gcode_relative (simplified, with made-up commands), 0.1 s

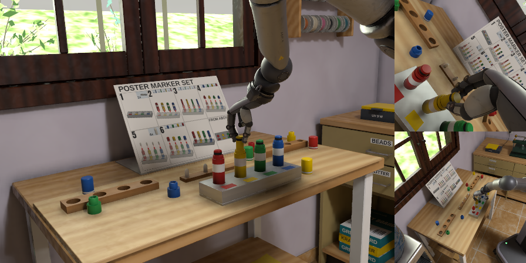R 353 -398 145, 1 -1 -100, 70 -71 2, 12, tips 13 25 104, 19 50 105, 5 49 105, -8 36 46. Base. Camera 443 533 365, 2 -98 -21, -100 -1 -4

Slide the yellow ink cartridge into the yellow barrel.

G91 G1 X0.7 Y0.4 Z-2.1 A0.0 B0.0 C0.0 S0.2
